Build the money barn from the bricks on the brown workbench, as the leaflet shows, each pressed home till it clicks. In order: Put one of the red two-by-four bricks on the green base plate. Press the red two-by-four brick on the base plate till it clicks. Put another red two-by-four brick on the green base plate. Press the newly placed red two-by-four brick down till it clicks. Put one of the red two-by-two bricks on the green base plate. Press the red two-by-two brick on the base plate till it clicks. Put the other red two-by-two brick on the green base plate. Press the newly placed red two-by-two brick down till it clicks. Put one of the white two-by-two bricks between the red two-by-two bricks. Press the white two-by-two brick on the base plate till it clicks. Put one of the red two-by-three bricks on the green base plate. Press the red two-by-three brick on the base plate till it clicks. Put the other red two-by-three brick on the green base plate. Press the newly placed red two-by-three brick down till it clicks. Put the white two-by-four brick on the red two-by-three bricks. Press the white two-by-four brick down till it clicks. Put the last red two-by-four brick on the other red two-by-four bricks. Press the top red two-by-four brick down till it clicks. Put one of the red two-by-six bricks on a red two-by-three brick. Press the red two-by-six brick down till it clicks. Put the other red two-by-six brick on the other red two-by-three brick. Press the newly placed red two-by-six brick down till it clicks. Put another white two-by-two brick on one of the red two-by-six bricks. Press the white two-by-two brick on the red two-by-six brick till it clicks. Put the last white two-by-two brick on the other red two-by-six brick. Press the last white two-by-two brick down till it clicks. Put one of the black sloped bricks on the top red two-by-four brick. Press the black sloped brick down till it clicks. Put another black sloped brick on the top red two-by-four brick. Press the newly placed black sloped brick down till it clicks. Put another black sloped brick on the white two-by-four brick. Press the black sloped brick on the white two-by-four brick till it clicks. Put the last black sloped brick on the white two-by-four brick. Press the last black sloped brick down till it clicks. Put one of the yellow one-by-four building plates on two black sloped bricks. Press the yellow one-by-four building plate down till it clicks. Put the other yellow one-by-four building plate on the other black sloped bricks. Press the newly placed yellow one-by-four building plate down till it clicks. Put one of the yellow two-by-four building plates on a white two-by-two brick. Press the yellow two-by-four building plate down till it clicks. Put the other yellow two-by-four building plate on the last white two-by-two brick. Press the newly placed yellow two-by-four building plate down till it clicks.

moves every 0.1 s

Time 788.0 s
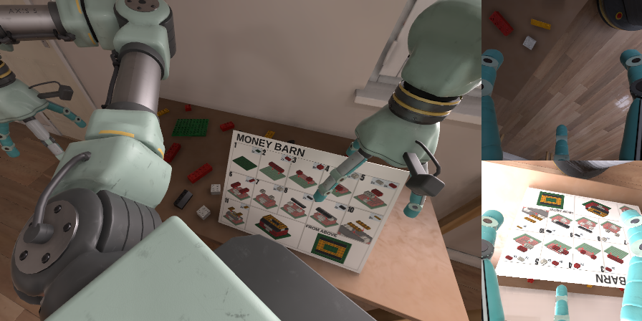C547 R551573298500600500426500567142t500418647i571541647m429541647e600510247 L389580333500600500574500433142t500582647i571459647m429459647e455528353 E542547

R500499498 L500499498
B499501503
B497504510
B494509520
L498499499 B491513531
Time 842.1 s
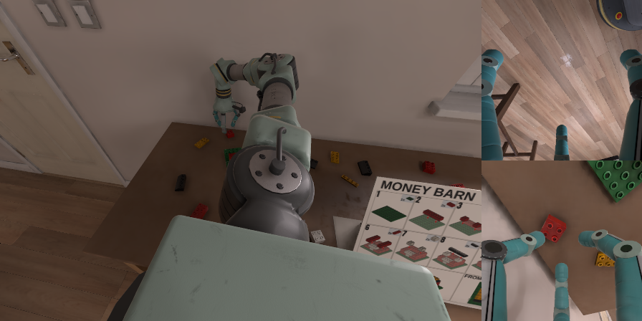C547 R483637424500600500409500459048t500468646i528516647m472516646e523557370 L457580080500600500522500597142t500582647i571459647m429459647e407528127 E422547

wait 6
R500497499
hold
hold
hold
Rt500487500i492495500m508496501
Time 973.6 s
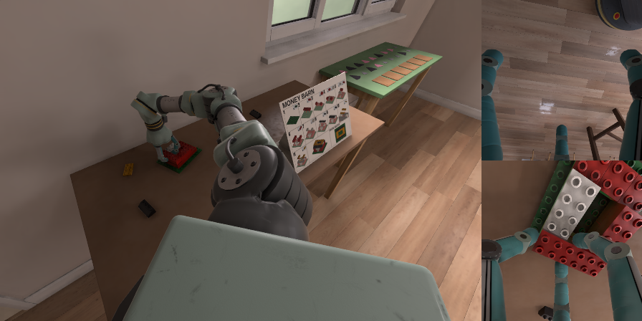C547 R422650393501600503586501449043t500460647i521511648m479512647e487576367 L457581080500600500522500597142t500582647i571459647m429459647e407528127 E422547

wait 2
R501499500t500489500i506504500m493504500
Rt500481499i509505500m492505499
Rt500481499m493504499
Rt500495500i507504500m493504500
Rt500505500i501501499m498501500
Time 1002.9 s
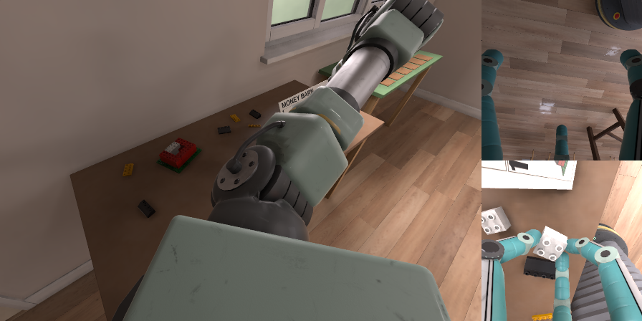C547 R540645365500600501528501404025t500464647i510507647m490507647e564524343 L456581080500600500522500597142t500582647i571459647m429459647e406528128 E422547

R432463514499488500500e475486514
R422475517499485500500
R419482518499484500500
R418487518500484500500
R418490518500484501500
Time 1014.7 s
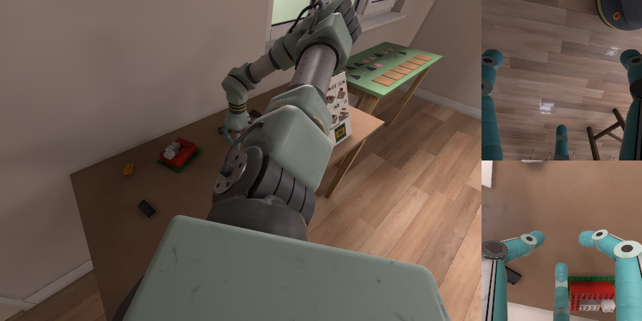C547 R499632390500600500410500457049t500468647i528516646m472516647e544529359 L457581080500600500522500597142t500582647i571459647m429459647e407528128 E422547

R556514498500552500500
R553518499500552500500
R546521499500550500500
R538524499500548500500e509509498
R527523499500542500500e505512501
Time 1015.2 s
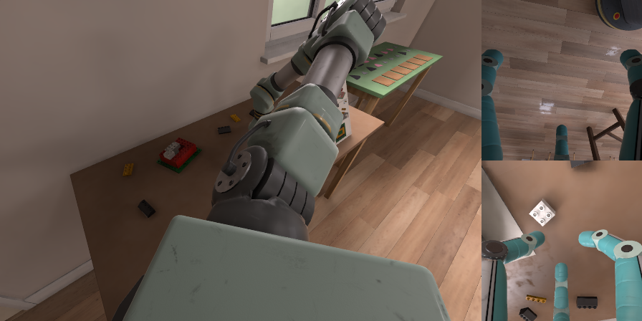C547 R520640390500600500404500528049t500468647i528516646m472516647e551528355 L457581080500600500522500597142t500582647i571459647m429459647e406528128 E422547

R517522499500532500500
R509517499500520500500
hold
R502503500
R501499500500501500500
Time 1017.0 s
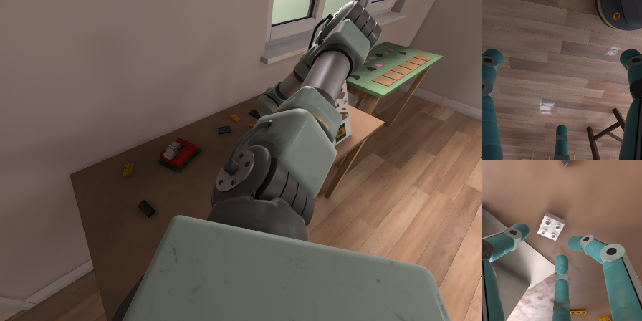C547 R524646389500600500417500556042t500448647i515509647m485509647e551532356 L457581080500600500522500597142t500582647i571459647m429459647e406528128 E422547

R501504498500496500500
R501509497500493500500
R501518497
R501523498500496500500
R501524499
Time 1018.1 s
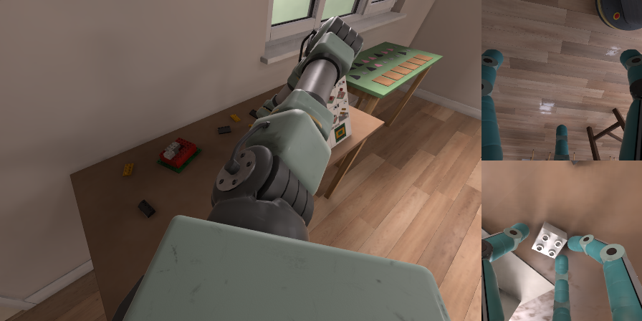C547 R524657389500600500413500550042t500448647i515509647m485509647e547538360 L457581080500600500522500597142t500582647i571459647m429459647e406528128 E422547

Rt500516500
hold
hold
Rt500505499
Rt500507499i498498499m502498499
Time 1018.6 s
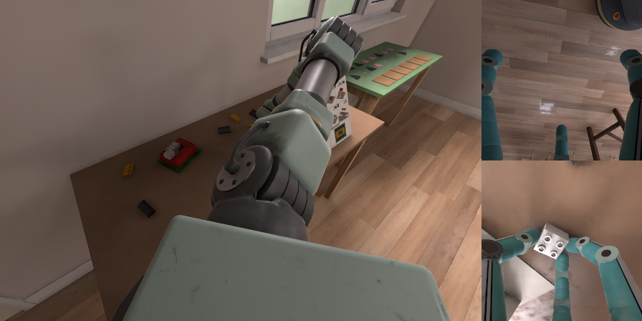C547 R524657389500600500413500550027t500462647i511507647m489507647e547538360 L457581080500600500522500597142t500582647i571459647m429459647e406528128 E422547

Rt500509498i497497498
Rt500510498i496496498m503496498
Rt500511497i496494497m503495497
Ri496493497m503494497
hold
hold
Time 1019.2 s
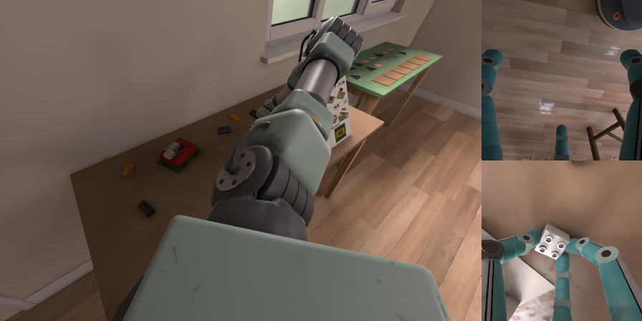C547 R524657389500600500413500550025t500464647i510507647m490507647e547538360 L457581080500600500522500597142t500582647i571459647m429459647e406528128 E422547

R500486499
R499472500
R492453502500497500500e513473486
R481444504500493500500e511472486
R462444507500484500500
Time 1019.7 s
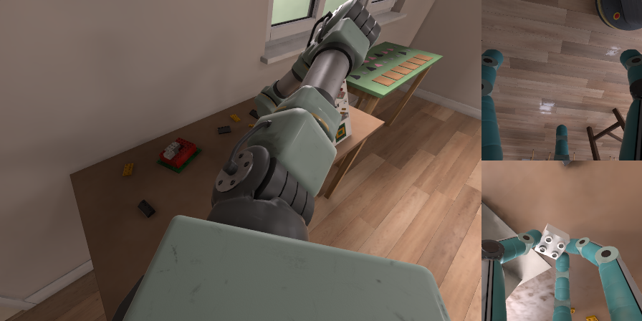C547 R520643390500600500411500546025t500464647i510507647m490507647e551531356 L457581080500600500522500597142t500582647i571459647m429459647e406528128 E422547

R446452511500475500500
R434464514500467500500
R427474516500462500500
R425481516500460500500
R424486516500460500500e463529523
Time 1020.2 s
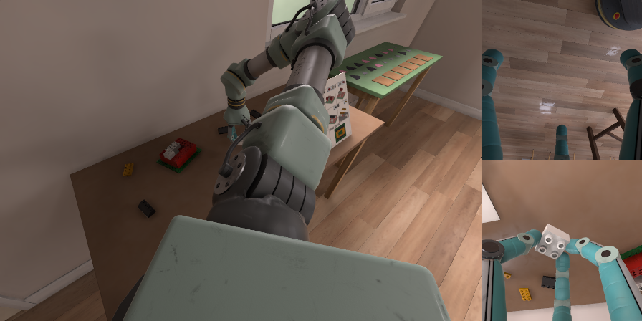C547 R493629396501600500400501499025t500464647i510507647m490507647e541530361 L457581080500600500522500597142t500582647i571459647m429459647e407528128 E422547

R424490516500460500500
R424493516500460501500
R423497517500460501500
R424501517500460501500
R424506517500460500500
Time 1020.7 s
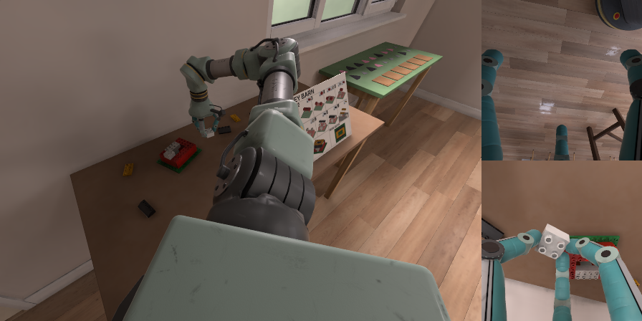C547 R461628404500600499417500445024t500464647i510507647m490507647e523549370 L457581080500600500522500597142t500582647i571459647m429459647e407528128 E422547

R427510516500461500500
R433515513501464500500
R443519510501470500500
R461522506502479500500
R478522504501488500500
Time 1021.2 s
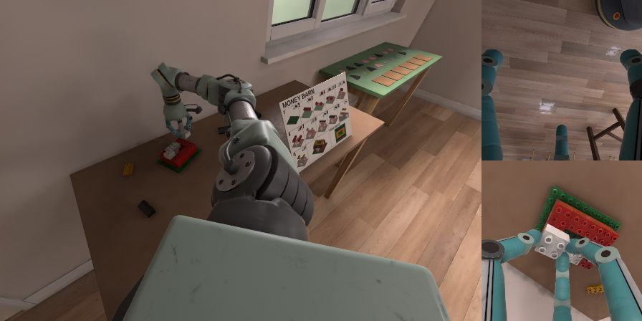C547 R437636409501600499448499415024t500464647i510507647m490507646e496572369 L457581080500600500522500597142t500582647i571459647m429459647e407528127 E422547

R492515502
R499507501501498501500
hold
hold
hold
R500499499
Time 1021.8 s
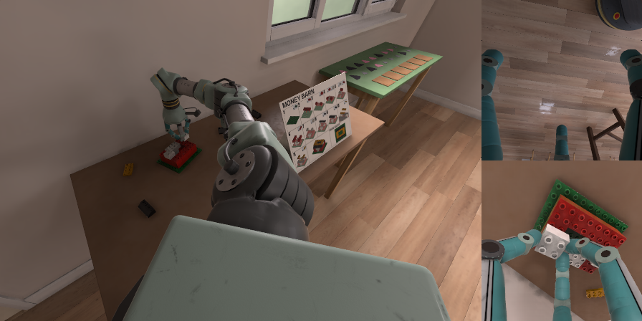C547 R436639409500600500451500413024t500464647i510507647m490507646e493574369 L457581080500600500522500597142t500582647i571459647m429459647e407528127 E422547

R499501499500499500500
R499506499
R500512499
R501513499
R501512499
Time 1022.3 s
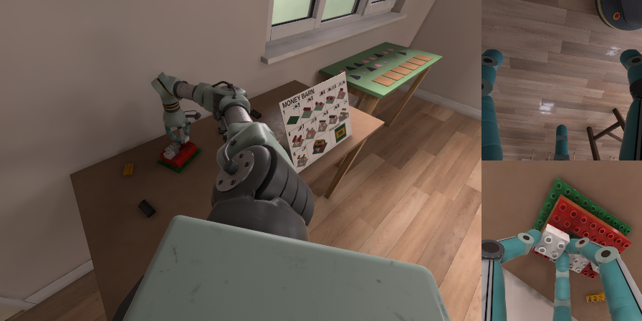C547 R435643409500600500452500413024t500464647i510507647m490507646e492576368 L457581080500600500522500597142t500582647i571459647m429459647e407528127 E422547

R501507499
R501505500
R501502499
hold
R501499499
R501499500
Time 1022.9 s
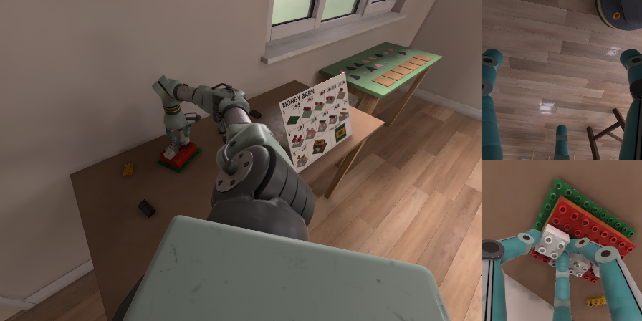C547 R435645409500600500452500413024t500464647i510507647m490507646e492577368 L457581080500600500522500597142t500582647i571459647m429459647e407528127 E422547

hold
R500499500
hold
R501499499
hold
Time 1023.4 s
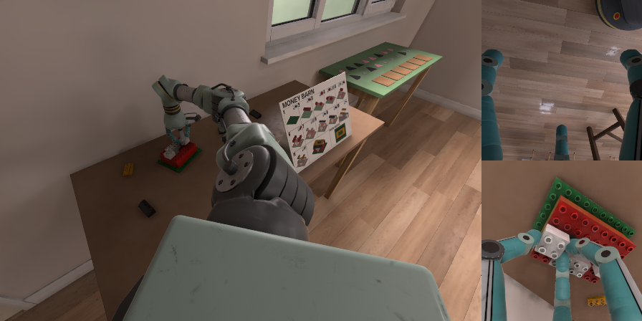C547 R435645409500600500451500413024t500464647i510507647m490507646e491577368 L457581080500600500522500597142t500582647i571459647m429459647e407528128 E422547

hold
hold
Rt500483499i506504499m494504499
Rt500481499
Rt500480499i506504499m494504499
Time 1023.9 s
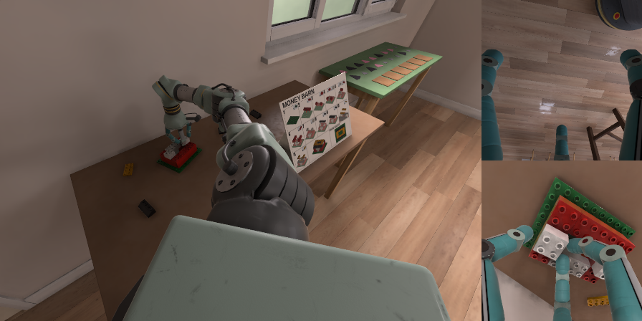C547 R435645409500600500452500413040t500449646i514510646m486510645e491577368 L457581080500600500522500597142t500582647i571459647m429459647e407528127 E422547

Rt500493500i508504500m492504500
Rt500504501i509504501m492504501
Rt500508501
Ri504501501m496501501
Rt500504500
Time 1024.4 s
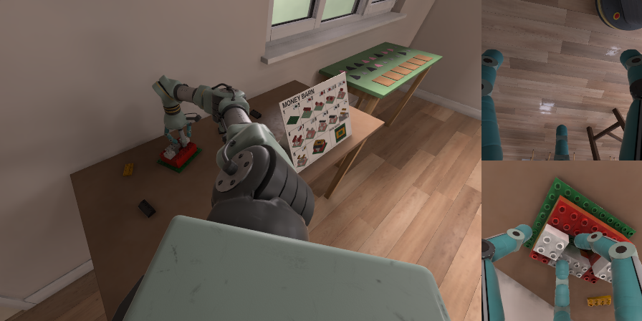C547 R435645409500600500451500413051t500453647i523513647m477513646e491577368 L457581080500600500522500597142t500582647i571459647m429459647e407528127 E422547

hold
Rt500501500
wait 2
R501493499
R501488500
R502483501
R504483504
R506486507
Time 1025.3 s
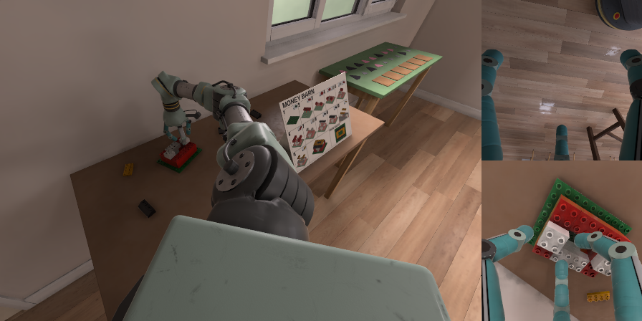C547 R436641410500600500451500413050t500453647i523513647m477513646e492575368 L457581080500600500522500597142t500582647i571459647m429459647e407528127 E422547

R507490509
R506494508
hold
hold
hold
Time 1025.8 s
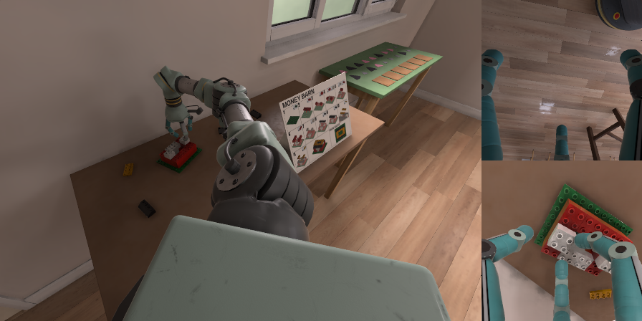C547 R437639413500600500451500413050t500453647i523513647m477513646e492574369 L457581080500600500522500597142t500582647i571459647m429459647e407528127 E422547

hold
Rt500515500i494496501m506496501
Rt500508504
Rt500508504i494496501m507496501
Rt500509502i493496500m507496500
Rt500514500i492496499m508496500
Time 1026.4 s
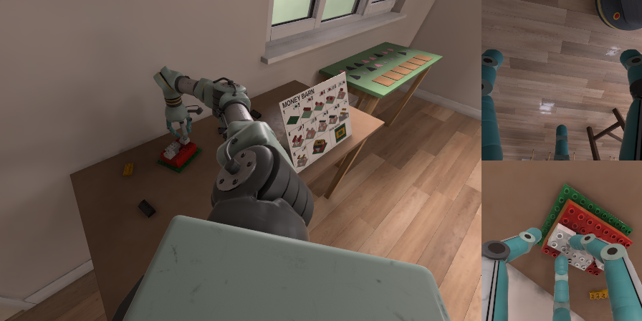C547 R437639413500600500451500413033t500464651i516509648m484509648e492574369 L457581080500600500522500597142t500582647i571459647m429459647e407528127 E422547

Rt500516498i491495498m509495498
Rt500516498i491495498m508495498
Rt500516497m506497498
Rt500514497
hold
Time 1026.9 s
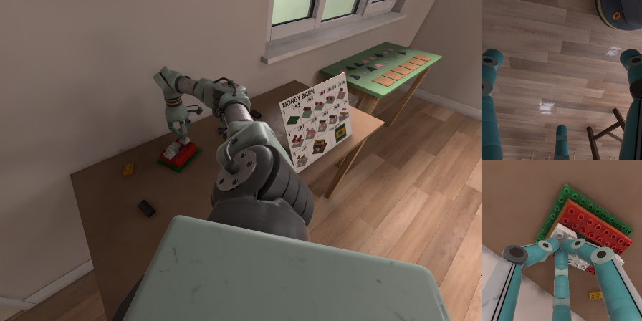C547 R437639413500600500451500413002t500489647i507504646m493504646e492574369 L457581080500600500522500597142t500582647i571459647m429459647e407528127 E422547

hold
hold
R501503499
R501507500
R501511500
R501512500
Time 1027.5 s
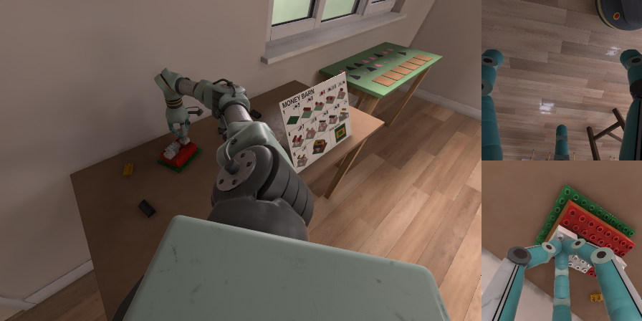C547 R437641413500600500451500413000t500492647i507504646m493504646e491575368 L457581080500600500522500597142t500582647i571459647m429459647e407528127 E422547

R501513499t500503498
R501513498t500505497i499499499
Rt500505498
hold
R500506498i498497499m502497499
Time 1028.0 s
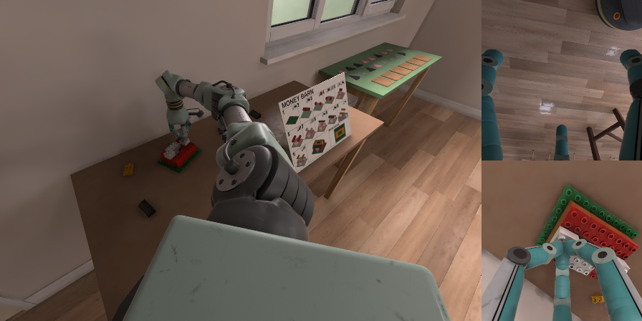C547 R437642414499600501451501413000t500494645i506505646m494505646e491576369 L457581080500600500522500597142t500582647i571459647m429459647e406529129 E422547

R500502498t500504499i499498499
R500501498t500504500m501498499
Rt500504500
Rt500503500
Rt500502500m502498499
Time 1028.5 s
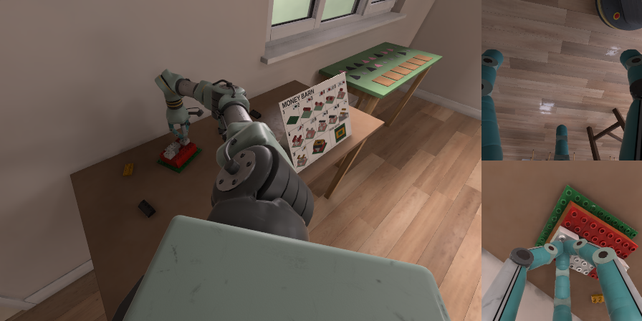C547 R437641413500600500451500413000t500494647i507506646m493506646e491575368 L457581080500600500522500597142t500582647i571459647m429459647e407528128 E422547

Rt500501499
Rt500500498
R502496497t500489499i507502500m493502500
R504485496500498500500t500483499i514507500m486507500
R515475492500493500500t500471500i521512501m478512501
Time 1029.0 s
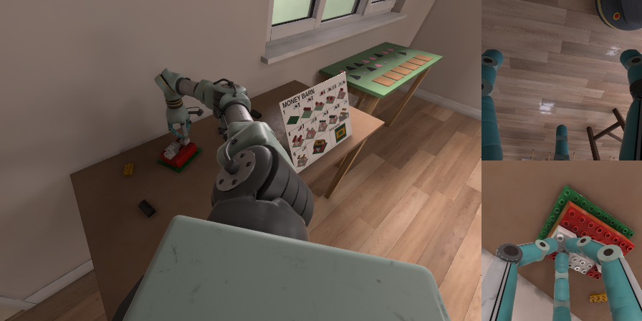C547 R438640412500600500452500412019t500482646i515508646m485508646e492575368 L457581080500600500522500597142t500582647i571459647m429459647e407528127 E422547

R530469483500483500500t500481501i516509501m483510501
R546472475500472500500t500490501m490506500
R556477468500460500500t500500501m497502500
R560484464499453500500
R562488463499449500500t500501500
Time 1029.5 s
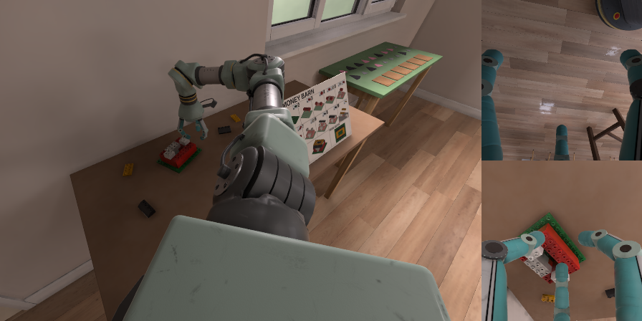C547 R456630402500600501498501400048t500468647i528516647m472516647e516559371 L457581080500600500522500598142t500582647i571459647m429459647e407528127 E422547

R562493462499448500500e549434489
R563495463499448500500e545440484
R563498462499448500500
R564500463499449500500
R564502463499449500500
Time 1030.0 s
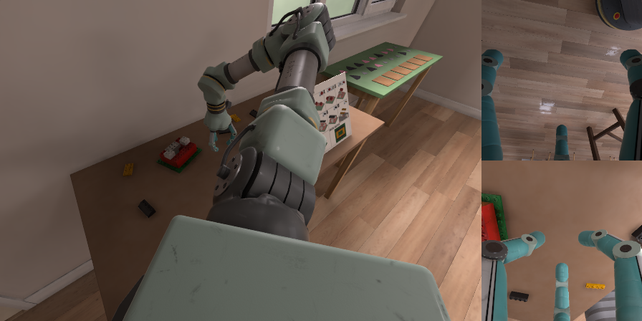C547 R482629387500600501566501425048t500468647i528516647m472516647e535533364 L457581080500600500522500597142t500582647i571459647m429459647e407528128 E422547

R563504464499449499500
R562507464499449499500
R561510465499448499500e526475478
R561513465499448500500
R559517466500448500500
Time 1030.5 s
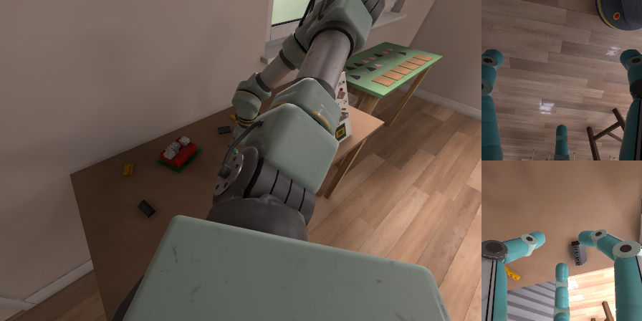C547 R507633372500600500599500490048t500468647i528516647m472516647e546520355 L457581080500600500522500597142t500582647i571459647m429459647e407528128 E422547

R554522469500450500500
R546526473500451500500
R535528480499458500500
R523528487499468500500
R513522493500480500500
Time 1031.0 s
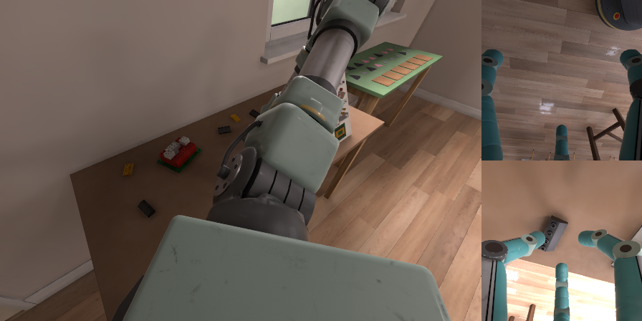C547 R523644363500600500587500549048t500468647i528516647m472516647e548520354 L457581080500600500522500597142t500582647i571459647m429459647e406528128 E422547

R506513497500490500500
hold
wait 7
R500499500
hold
hold
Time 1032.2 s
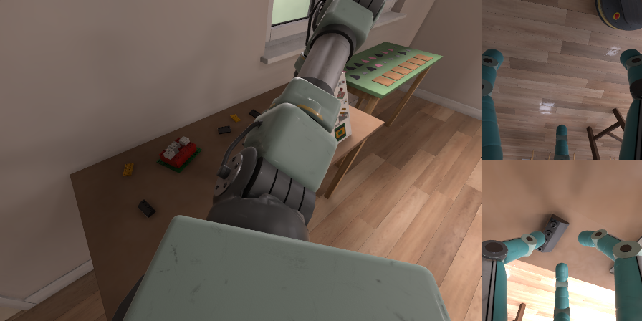C547 R523647362500600500584500554048t500468647i528516647m472516647e547522355 L457581080500600500522500597142t500582647i571459647m429459647e406528128 E422547

R501500500
hold
Rt500487500i492496500m508495500
R501499500
hold
hold
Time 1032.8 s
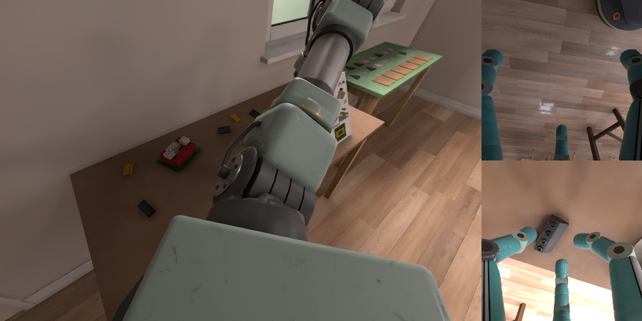C547 R523647362500600500584500554046t500456647i521512647m479512647e547522355 L457581080500600500522500597142t500582647i571459647m429459647e406528128 E422547

hold
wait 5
R502504499
R503510499500501500500
R503518500
R502523501
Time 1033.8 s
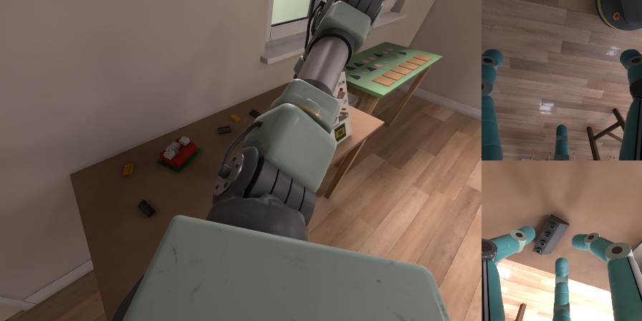C547 R524650362500600500585500553044t500455647i520512647m480511647e548525356 L457581080500600500522500597142t500582647i571459647m429459647e406528128 E422547

R501524500
R500520500
R500513500
hold
R501501499
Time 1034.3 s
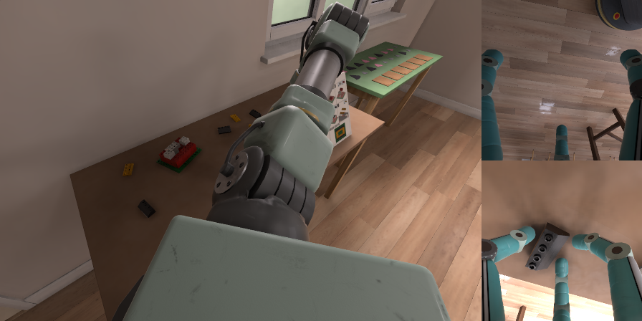C547 R524658362500600500585500553044t500455647i520512647m480511647e547532359 L457581080500600500522500597142t500582647i571459647m429459647e406528128 E422547

hold
hold
hold
Rt500511500i493496501m507496501
hold
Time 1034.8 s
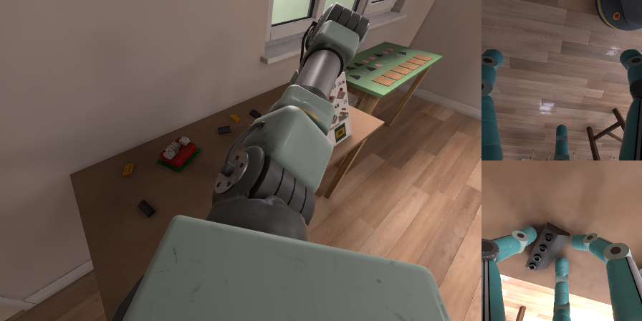C547 R524658362500600500585500553038t500460647i518510648m483510647e547532359 L457581080500600500522500597142t500582647i571459647m429459647e406528128 E422547

Ri492495500m507496500
Ri494496499m506497499
Rt500503499i492495497m506497498
Rt500505499i493495497m508495497
Rt500506499m508494497
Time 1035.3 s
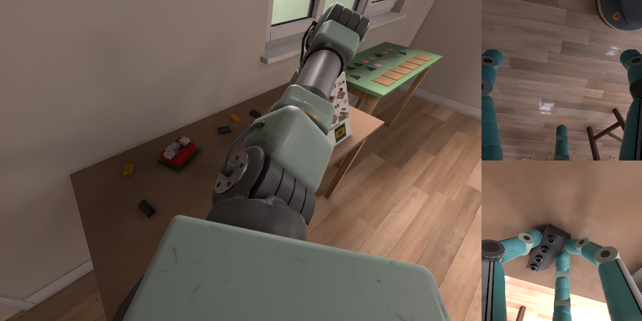C547 R524657362500600500585500553023t500465647i509507647m491507646e547532359 L457581080500600500522500597142t500582647i571459647m429459647e406528128 E422547

Rt500507499m506494497
Rt500508498m503493497
Rt500510498m500493498
hold
hold
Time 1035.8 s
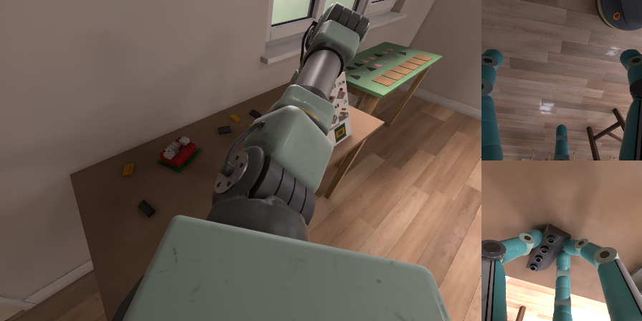C547 R524657362500600500585500553021t500466647i508507647m492507647e547532359 L457581080500600500522500597142t500582647i571459647m429459647e406528128 E422547

R501489500
R500477500
R495458502500502500500
R486447504500504500500e498455484
R469444510500509500500e494460486
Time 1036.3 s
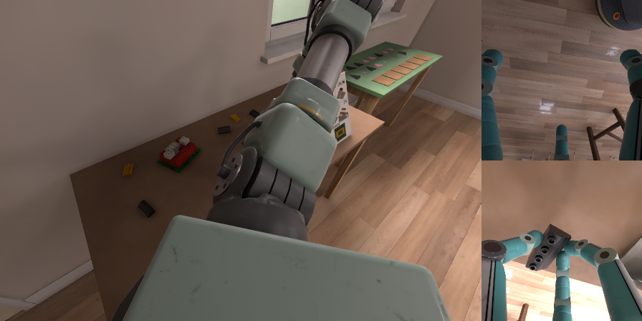C547 R522644363500600500586500550021t500466647i507508647m492507647e547522355 L457581080500600500522500597142t500582647i571459647m429459647e406528128 E422547

R452450515500515500500e491475493
R438461520500521500500e486492503
R431471523500525500500e482507512
R428479525500527500500
R426485525500528501500
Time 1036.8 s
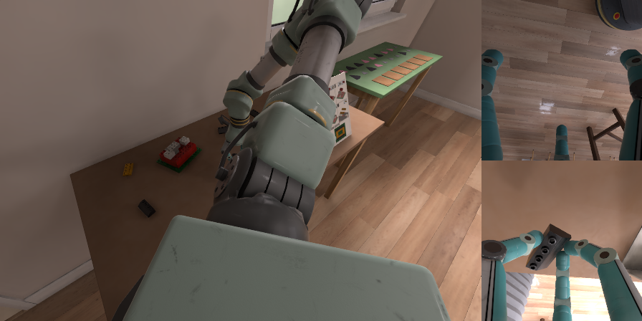C547 R496630372501600500598499521021t500466647i507508647m491507647e541518357 L457581080500600500522500597142t500582647i571459647m429459647e407528128 E422547

R425489525500528501500
R424493525500528501500
R424496525500528500500
R424500525500528500500
R425504525501527501500
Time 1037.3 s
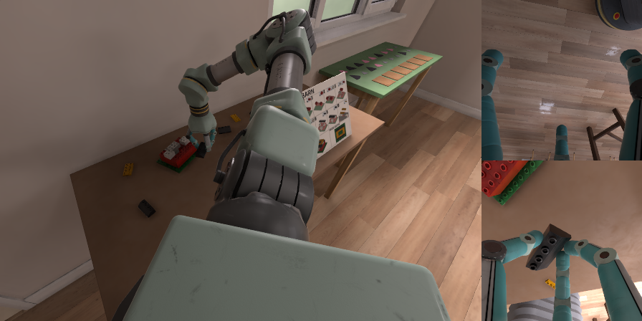C547 R464628383501600499598499481021t500466647i507508647m491507647e527536368 L457581080500600500522500597142t500582647i571459647m429459647e407528128 E422547

R428509525501527501500
R436515522501525501500e453595505
R446520517501522500500e450579498
R462523511501514500500
R477522506501507500500
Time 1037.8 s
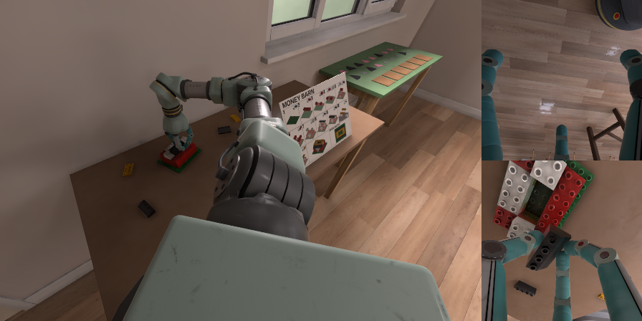C547 R441636391501600499588499452021t500466647i507508647m491507647e509570370 L457581080500600500522500597142t500582647i571459647m429459647e407528127 E422547

R491516502
hold
hold
R501499500501500500500
hold
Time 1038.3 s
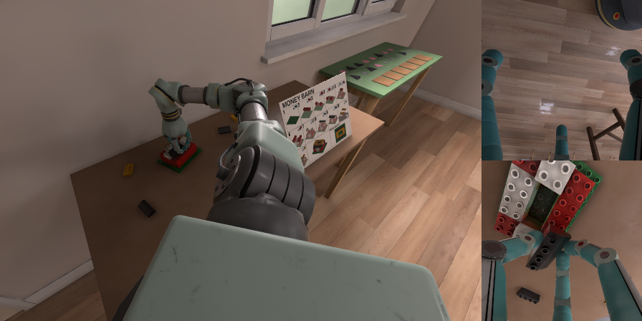C547 R439640392500600500587500451021t500466647i507508647m491507647e506574370 L457581080500600500522500598142t500582647i571459647m429459647e407528127 E422547

hold
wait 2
R502498499
R502497499
hold
hold
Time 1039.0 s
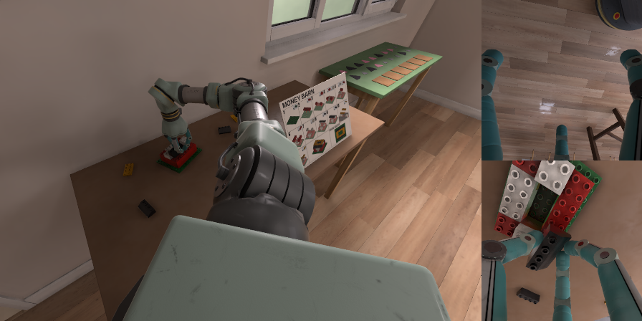C547 R439639392501600500587500451021t500466647i507508647m491507647e506574370 L457581080500600500522500597142t500582647i571459647m429459647e407528128 E422547

hold
hold
R500499500499498498500
R500499501497497497500
R499500501496495495500
R500500502496495495500
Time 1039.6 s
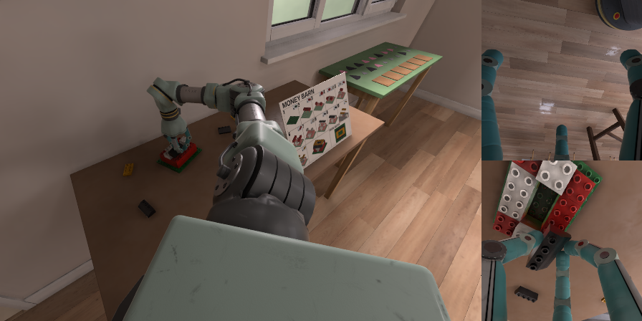C547 R439639392503600498588496454021t500466647i507508647m491507647e503574370 L457581080500600500522500597142t500582647i571459647m429459647e407528128 E422547

R500506501
R500511500499498498500
R500512500
R500510500
R500506500
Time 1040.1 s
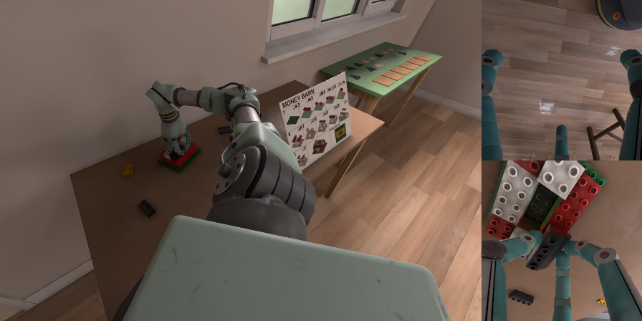C547 R439643393507600495590492457021t500466647i507508647m491507647e500577369 L457581080500600500522500597142t500582647i571459647m429459647e407528127 E422547

hold
R500502499
R501502500
hold
R500500500
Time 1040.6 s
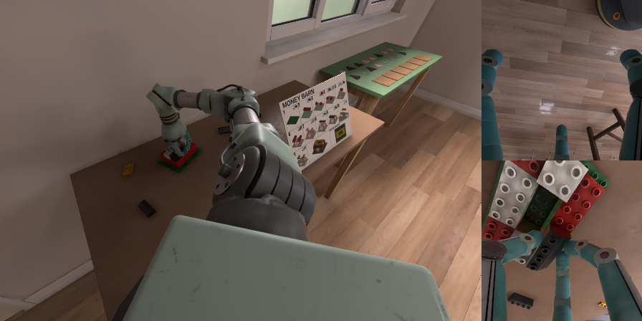C547 R439645393507600496590492457021t500466647i507508647m491507647e499578368 L457581080500600500522500597142t500582647i571459647m429459647e407528128 E422547

R500499499
R501499498
R502499499
R502499500
hold
R501499500
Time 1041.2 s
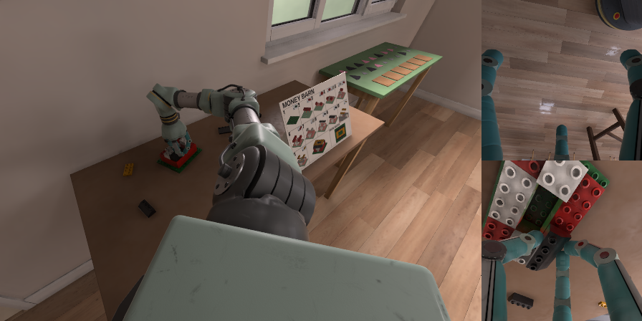C547 R439645393507600496590492457021t500466647i507508647m491507647e499578369 L457581080500600500522500597142t500582647i571459647m429459647e407528128 E422547

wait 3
R501502500
R501506500
R501509500
R501510499
R501510499t500499500m498498500
